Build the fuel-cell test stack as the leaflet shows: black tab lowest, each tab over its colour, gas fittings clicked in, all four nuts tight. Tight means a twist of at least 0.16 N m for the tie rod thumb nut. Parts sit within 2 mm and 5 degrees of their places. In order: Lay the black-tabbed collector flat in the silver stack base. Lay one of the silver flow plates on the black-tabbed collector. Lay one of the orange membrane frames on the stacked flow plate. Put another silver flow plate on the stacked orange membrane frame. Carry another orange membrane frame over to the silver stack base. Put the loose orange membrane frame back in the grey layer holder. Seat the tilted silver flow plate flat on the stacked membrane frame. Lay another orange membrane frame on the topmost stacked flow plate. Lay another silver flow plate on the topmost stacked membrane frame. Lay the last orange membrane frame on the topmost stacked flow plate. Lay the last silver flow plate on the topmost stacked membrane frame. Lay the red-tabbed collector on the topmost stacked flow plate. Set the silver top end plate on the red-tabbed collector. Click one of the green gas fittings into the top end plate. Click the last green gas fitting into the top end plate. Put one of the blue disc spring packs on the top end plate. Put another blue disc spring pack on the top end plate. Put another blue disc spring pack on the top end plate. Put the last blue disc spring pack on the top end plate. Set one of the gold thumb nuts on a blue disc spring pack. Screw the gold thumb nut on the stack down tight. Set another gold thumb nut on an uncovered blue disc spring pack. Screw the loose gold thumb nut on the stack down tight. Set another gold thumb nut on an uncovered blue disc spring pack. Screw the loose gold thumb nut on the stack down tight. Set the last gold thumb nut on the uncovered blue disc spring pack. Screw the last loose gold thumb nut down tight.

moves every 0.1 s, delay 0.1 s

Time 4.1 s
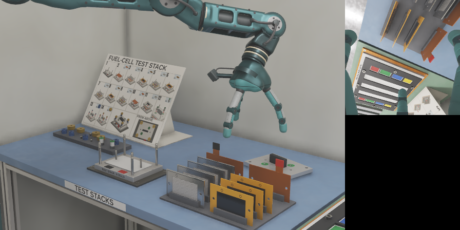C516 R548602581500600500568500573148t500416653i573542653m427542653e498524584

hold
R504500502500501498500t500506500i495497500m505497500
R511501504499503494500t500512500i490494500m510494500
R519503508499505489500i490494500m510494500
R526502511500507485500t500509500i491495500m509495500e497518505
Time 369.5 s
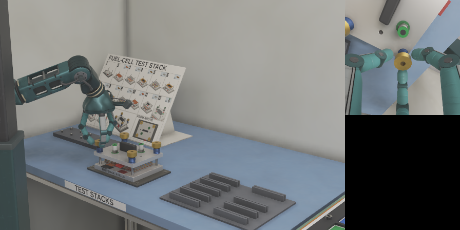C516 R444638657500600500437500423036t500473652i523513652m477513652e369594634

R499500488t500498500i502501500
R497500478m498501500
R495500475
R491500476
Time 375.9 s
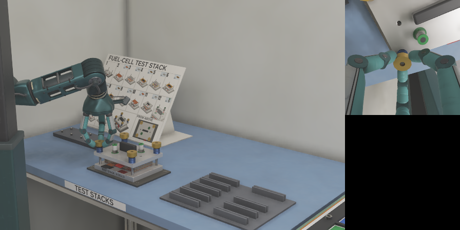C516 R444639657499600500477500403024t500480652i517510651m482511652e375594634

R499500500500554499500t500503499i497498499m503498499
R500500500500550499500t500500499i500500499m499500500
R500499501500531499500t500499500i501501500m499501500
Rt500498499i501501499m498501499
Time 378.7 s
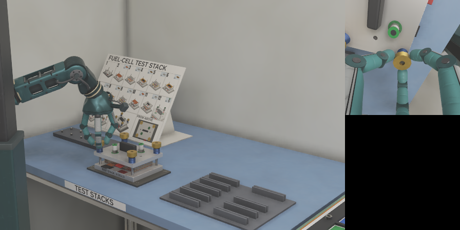C516 R444639657500600500424500435031t500476652i520512653m479512652e367594633

R502500500500446500500t500503500i498499500m502499500
R501500500500446500500t500504500m504498500
R501499500500450500500t500504500i496498500
R500499500500470501500i497498499
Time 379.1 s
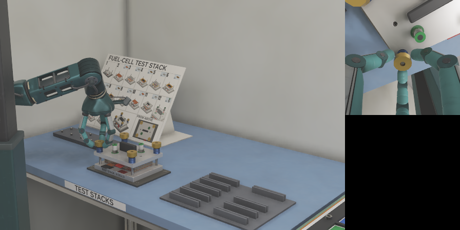C516 R444639657501600500504500400029t500478652i520511653m480512652e382594635

R500500500500495501500t500507497i490494495m509495496
R500500499500523501500t500510496i487493494m512493494
R499500499500544500500t500507497i491495496m509495496
R499500500500553500500
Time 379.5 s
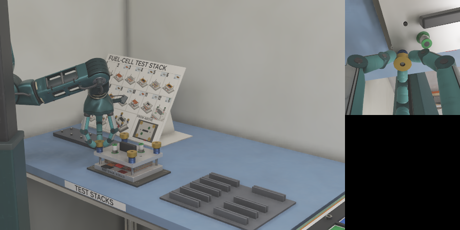C516 R445639657500600500497500400024t500480652i517510652m481511652e378594635

R499500500500554500500t500505498i493496497m507496497
R499500500500554500500t500502499i497499499m502499499
R499499500500550499500t500499500i500500499m499500500
R499499500500530499500t500499500i501501500m499501500
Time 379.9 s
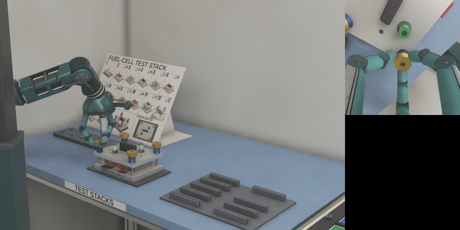C516 R445639657499600500432499426025t500479652i517510652m481511652e369594634

R499500500500506499500t500498500i501501500m498501500
R499500500500478500500t500498500i502501500m498501500
R499500500500457500500t500497500i502501500m498501500
R501500500500448499500
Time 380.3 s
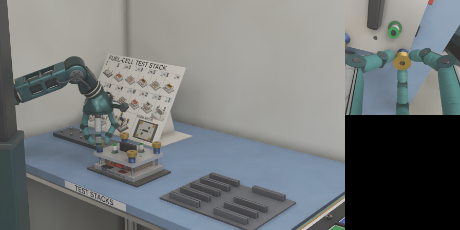C516 R444639657499600500425500434030t500477652i519511652m479512652e368594633

R502500501500446499500t500502501i499499501m502499501
R501500500500446500500t500502499i497499499m502499499
R501500500500450501500t500509497i489494495m511494495
R501499500500470501500t500516493i479488489m521488489
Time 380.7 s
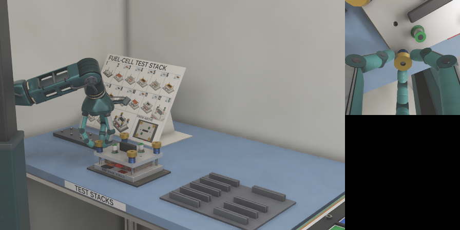C516 R444639657501600500495500400030t500477652i519511652m480512652e378594635

R500499500500495501500t500519491i475486485m525486486
R500499500500523500500t500518491i475486485m524486485
R500499501500544500500i477487486m523487486
R500499501500553500500t500516492i479488487m521488487
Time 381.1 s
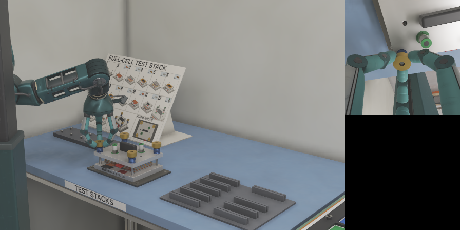C516 R444639656500600500497500400022t500480651i516509651m483510651e378594635

R500499501500554500500t500512495i484491492m516491492
R500500501500554500500t500504499i494497498m506497498
R500499501500550499500t500499500i500500499m499500500
R500499501500530499500t500499500i501500500
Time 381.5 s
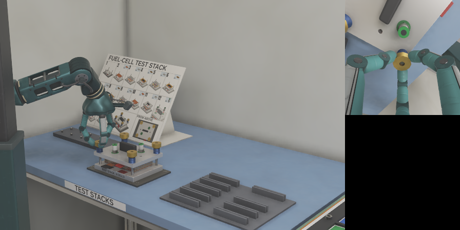C516 R444639656499600500432499427023t500480651i517510652m482510651e369594634

R500500501500506499500t500498499i501501499m499501499
R500500500499478500500t500498499i501501499m499501499
R500501500499456500500t500498500
R501500500500447500500
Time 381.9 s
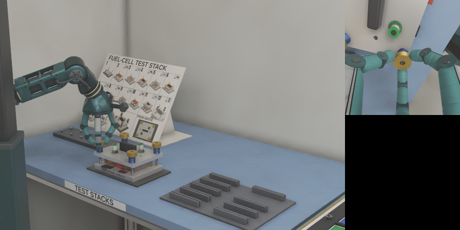C516 R444639657500600500430499428029t500477651i520511651m481511651e369594634

R501500500500446500500t500499502i502501502m499500502
R501500500500446500500t500502502i503502502m501499502
R501500500500450500500t500503501
R500499500500471501500t500504499i494496498m505497498
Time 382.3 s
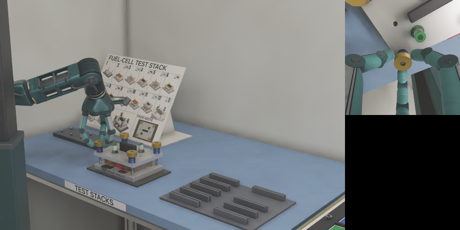C516 R444639657501600500495500400032t500476652i521512652m480512652e379594635

R500500500500495501500t500512494i482490492m516491492
R500500499500523501500t500515493i478487489m520489489
R500500499500544500500t500510496i488493494m514492493
R499500499500552500500i489494495
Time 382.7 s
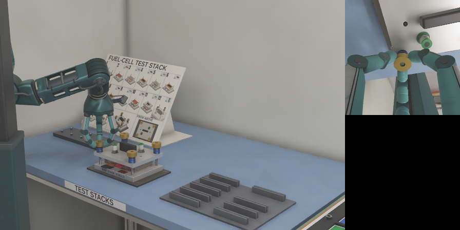C516 R445639657500600500497500400023t500481651i516509651m482510652e378594635

R499499499500554500500t500507497i492495496m510494495
R499500500500555500500t500502499i497498499m504498499
R499500500500551499500t500500499i500500499m499500500
R499499500500531499500t500499500i501500500
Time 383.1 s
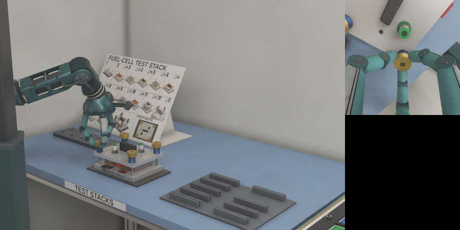C516 R445639657499600500425499433024t500480652i517510651m482511652e367594633

R499499501500511499500t500498500i501501500m499501500
Rt500498500i501501500m498501500
Rt500497500i502501500m497502500
Rt500498500m498501500
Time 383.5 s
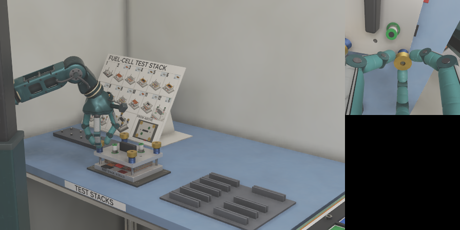C516 R445639657500600500415500448029t500478652i519511652m480511652e366594632

hold
R500500500500498500500
R500501499500488500500m499500500
R500501499500469500500t500498500i502501500
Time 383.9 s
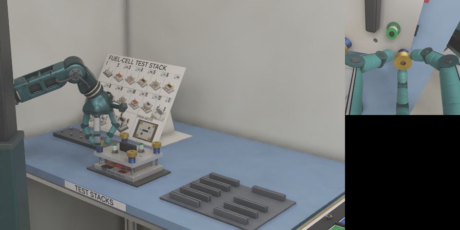C516 R444639657500600500417500445032t500476652i521512652m478513652e367594633

R500500500500454500500t500498501i502501501m499501500
R501500500500449500500i502501501
R501500500500448500500t500503501i497498501m504498500
R501499500500447500500t500505500
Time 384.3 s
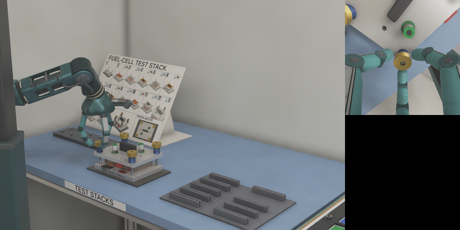C516 R444639657500600500460500408035t500474652i522513652m477513652e373594634

R500499500500458500500
R500500500500479501500t500506498i493496497m507496497
Rt500509496i488493494m512493494
Rt500505497i493496496m508496496
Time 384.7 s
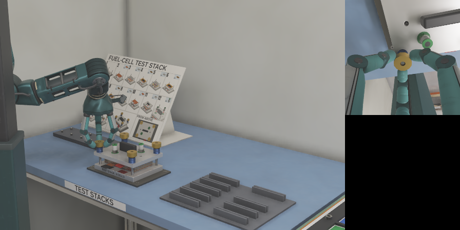C516 R444639657500600500519500402026t500480652i518511652m481511652e383594635

Rt500509496i488493494m513493494
Rt500515493i479488488m521488488
R500499500500509500500t500520490i474485483m526485483
R500499500500527500500
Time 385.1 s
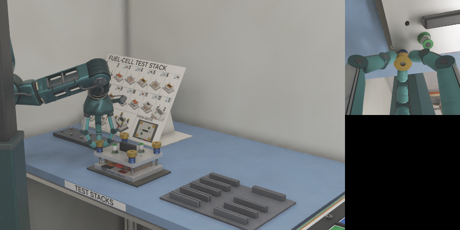C516 R444639657500600500517500401023t500481651i517510651m482510652e383594635

R500499500500541500500
R500499500500545500500
R500499499500546500500t500521488i472484480m528484480
R500499499500546499500t500524486i468482476m531482477
